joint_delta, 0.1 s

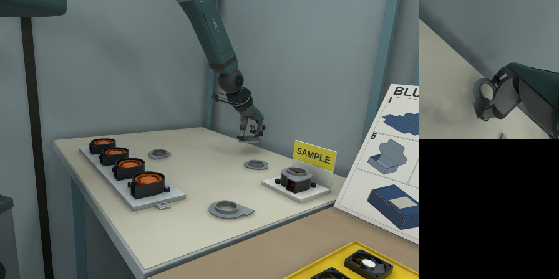R joints 35 88 59 -6 0, 632 -377 40, 2 -1 -100, 82 -57 3, 25, tips 16 20 106, 17 76 107, 6 44 67. Torso joints 914. Base. Camera -354 -562 286, 92 31 -24, 33 -94 5

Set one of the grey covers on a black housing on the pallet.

R488415644445499485t501506499i501495499m500500498 B500500500
